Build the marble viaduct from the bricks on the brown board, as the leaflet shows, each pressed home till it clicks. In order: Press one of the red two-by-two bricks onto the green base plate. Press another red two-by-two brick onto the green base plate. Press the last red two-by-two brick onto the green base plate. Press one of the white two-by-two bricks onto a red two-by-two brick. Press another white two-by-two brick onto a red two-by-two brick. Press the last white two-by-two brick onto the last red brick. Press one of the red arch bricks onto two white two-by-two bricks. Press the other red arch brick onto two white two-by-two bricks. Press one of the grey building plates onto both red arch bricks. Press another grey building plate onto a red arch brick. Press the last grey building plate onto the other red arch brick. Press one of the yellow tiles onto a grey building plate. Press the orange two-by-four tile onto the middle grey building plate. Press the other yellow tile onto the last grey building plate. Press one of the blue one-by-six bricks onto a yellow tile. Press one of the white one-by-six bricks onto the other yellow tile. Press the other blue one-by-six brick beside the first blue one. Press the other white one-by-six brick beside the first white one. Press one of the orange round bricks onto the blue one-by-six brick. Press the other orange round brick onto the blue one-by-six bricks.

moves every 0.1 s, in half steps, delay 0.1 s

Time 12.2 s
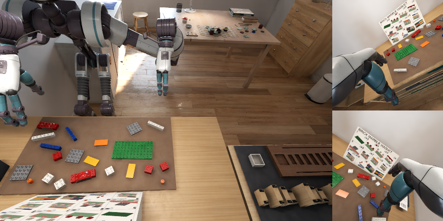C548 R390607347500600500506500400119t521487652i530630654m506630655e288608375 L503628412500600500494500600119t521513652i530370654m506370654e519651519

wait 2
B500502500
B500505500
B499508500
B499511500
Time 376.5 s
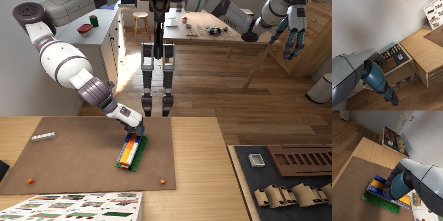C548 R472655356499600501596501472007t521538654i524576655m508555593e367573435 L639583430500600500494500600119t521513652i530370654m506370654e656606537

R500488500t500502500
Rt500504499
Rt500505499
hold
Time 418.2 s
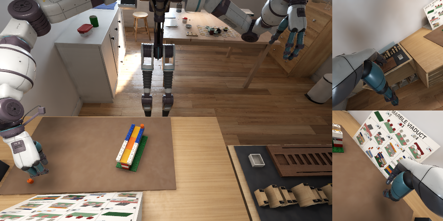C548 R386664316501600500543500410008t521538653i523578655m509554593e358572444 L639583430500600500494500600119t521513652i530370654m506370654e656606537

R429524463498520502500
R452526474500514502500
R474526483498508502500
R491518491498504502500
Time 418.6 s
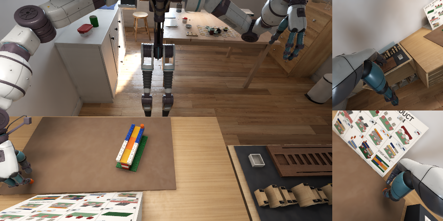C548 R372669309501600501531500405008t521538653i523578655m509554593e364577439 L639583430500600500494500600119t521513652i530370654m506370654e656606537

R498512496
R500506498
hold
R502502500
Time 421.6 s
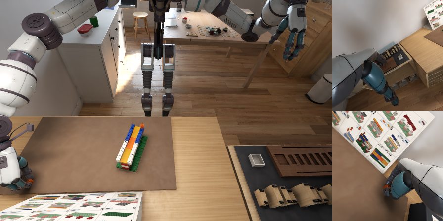C548 R370677308500600500530500405002t521542653i524574655m509554587e369583437 L639583430500600500494500600119t521513652i530370654m506370654e656606537

R515464508500498500500t501505499m500501497
R542456525500496500500e457454524
R566462544502494500500e448448533
R586470555502490498500e452454534
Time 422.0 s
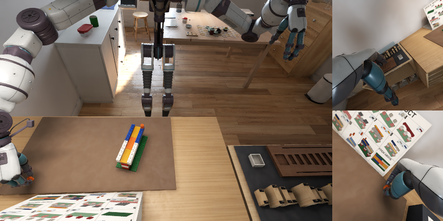C548 R374671310500600500531500405002t521543653i524575655m509555583e364577440 L639583430500600500494500600119t521513652i530370654m506370654e656606537

R592476559502490498500
R594474556500490498500
R596478558502490498500
R597480560502490498500e482474516
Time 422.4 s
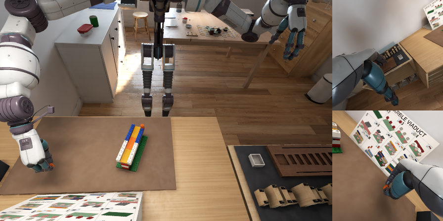C548 R393665322500600500538500407002t521543653i524575655m509555583e354568447 L639583430500600500494500600119t521513652i530370654m506370654e656606537

R594476558502490498500e485472512
R596476558502490498500
R594480558504490499500
R594476556502490500500
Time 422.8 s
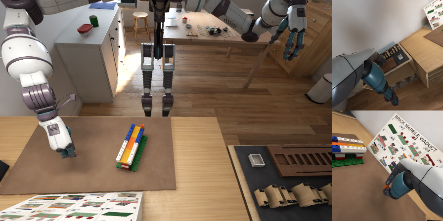C548 R413661335501600500544500410002t521543653i524575655m509555583e351563450 L639583430500600500494500600119t521513652i530370654m506370654e656606537

R594476558502490498500e500488500
R597480560502490498500e501490496
R596476558502490500500e505494491
R596482558502490500500e509500489
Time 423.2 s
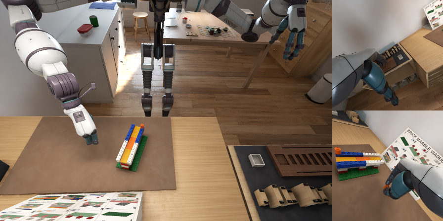C548 R433655347501600500550500414002t521543653i524575655m509555583e350560451 L639583430500600500494500600119t521513652i530370654m506370654e656606537

R596476554502490498500e512498486
R592480557502490500500e516498482
R588484555502490500500e518502480
R579486548500492498500e518502480
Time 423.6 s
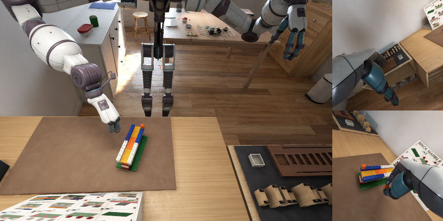C548 R454651360500600501556501417002t521543653i524575655m509555583e353561448 L639583430500600500494500600119t521513652i530370654m506370654e656606537

R566494540502494498500
R546506528502496500500
R528514516500496500500
R511516507
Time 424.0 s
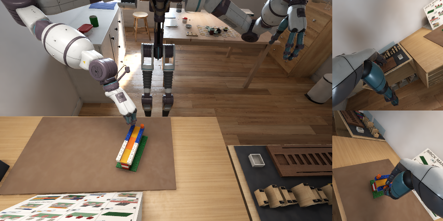C548 R468650368501600502560501420002t521543653i524575655m509555583e356562444 L639583430500600500494500600119t521513652i530370654m506370654e656606537

R502512502
R500506500
R500504500
hold
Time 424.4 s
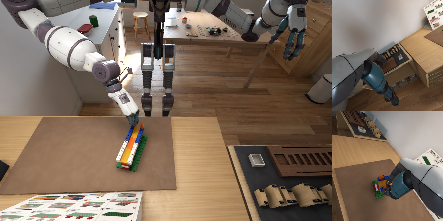C548 R469652369501600501561501421002t521543653i524575655m509555583e357563443 L639583430500600500494500600119t521513652i530370654m506370654e656606537

hold
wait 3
R502504498498500500500
R502508498496500501500
hold
